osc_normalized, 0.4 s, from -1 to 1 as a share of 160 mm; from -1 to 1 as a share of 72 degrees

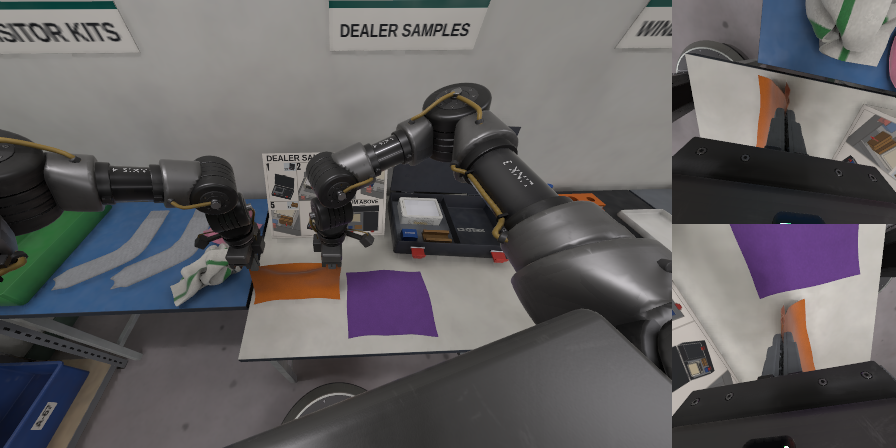R 452 -112 126, 1 1 -100, -96 29 -1, 2. L 510 94 124, 0 0 -100, 96 -29 0, 2. Base. Head -17 48. Camera 126 -23 668, 64 -20 -75, -29 -96 0

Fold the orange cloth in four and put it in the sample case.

[0.102, -0.032, 0.227, 0.000, 0.000, 0.000, 1.00, 0.100, -0.032, 0.228, 0.000, 0.000, 0.000, 0.98, 0.000, 0.000, 0.000, 0.000, 0.000]
